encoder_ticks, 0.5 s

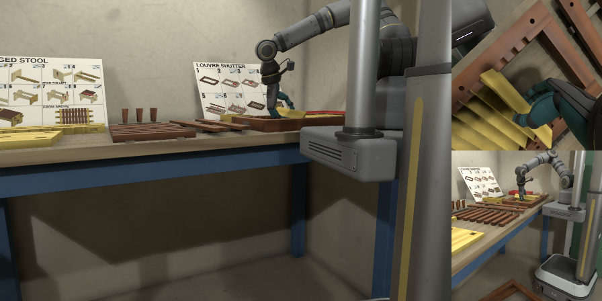R joints 22 45 78 114 -62 78 -21, 362 154 847, 24 -77 -59, -6 59 -80, 28, tips 14 19 105, 18 59 105, 4 60 105. Torso joints 455. Base. Camera -605 500 893, 98 -13 -17, -14 -99 -2
2299,2558,2933,3345,1346,2937,1808,28,14,19,105,18,59,105,4,60,105,455,0,0,2048

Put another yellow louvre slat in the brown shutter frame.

2291,2564,2931,3338,1349,2942,1793,13,15,29,103,17,53,104,4,56,104,455,0,0,2048
